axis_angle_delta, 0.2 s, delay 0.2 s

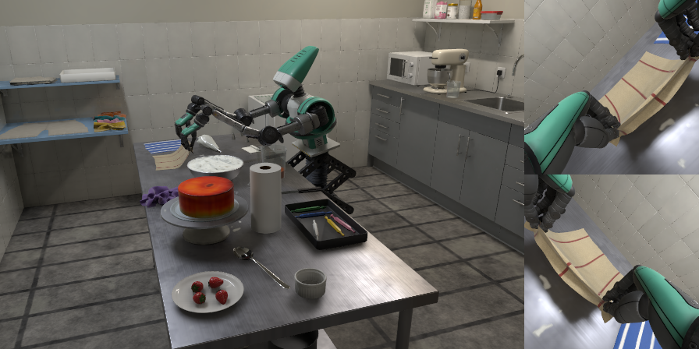R 739 -77 934, 0 0 -100, 97 26 0, 0, tips 15 41 125, 23 52 126, 3 47 125, -12 47 122, -28 49 109. L 745 115 934, -1 0 -100, -97 26 0, 0, tips 13 -41 125, 22 -50 125, 4 -51 125, -12 -47 122, -28 -49 109. Base. Camera 1130 2364 1594, -31 -89 -34, -94 33 -1

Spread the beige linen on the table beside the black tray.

right position: -2.4 -0.1 5.3; rotation: -0.82 0.50 -0.28 0.2; thumb: 0.4 3.5 -1.8; index: -0.4 -2.1 -1.0; middle: 0.2 -0.9 -0.5; ring: 0.0 0.1 0.0; little: 0.0 0.0 0.0
left position: -2.4 0.2 5.0; rotation: 0.72 -0.69 0.00 0.7; thumb: 0.6 -3.5 -1.8; index: -0.4 2.0 -1.0; middle: 0.1 1.0 -0.5; ring: 0.0 0.0 0.0; little: 0.0 -0.1 0.0
base: 0.0 0.0 0.0
